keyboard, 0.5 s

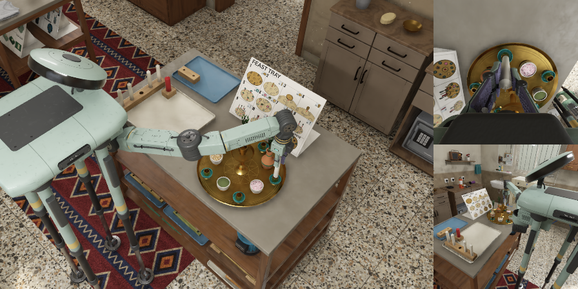R 262 1423 1067, 0 100 0, -58 0 -82, 18. Base. Camera 2377, 0 78 63, 100 -1 0

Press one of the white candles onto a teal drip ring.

> f3 w1 x8
